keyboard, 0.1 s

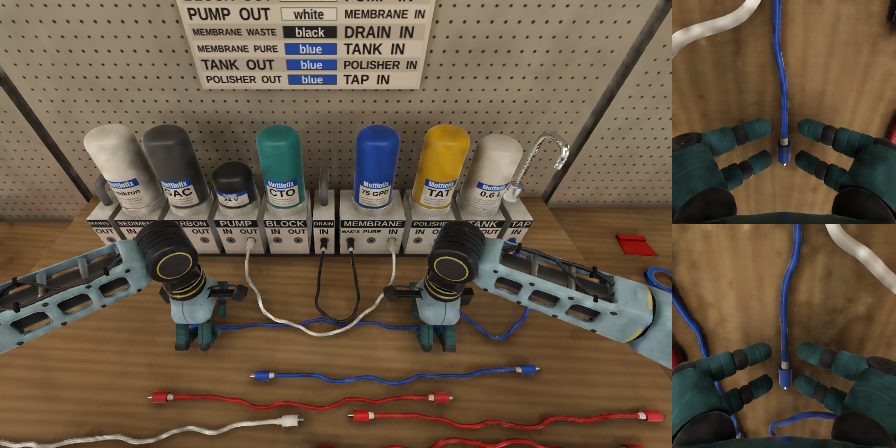R 170 559 281, 0 100 0, 1 0 100, 21, tips 19 -18 109, 19 19 109, -19 18 109, -19 -19 109. L -237 558 283, 0 100 0, 0 0 -100, 22, tips 19 19 109, 19 -19 109, -19 -19 109, -19 19 109. Base. Head 0 45. Camera 569, 0 71 71, 100 0 0

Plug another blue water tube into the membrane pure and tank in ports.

R> f4 w1 L> f4
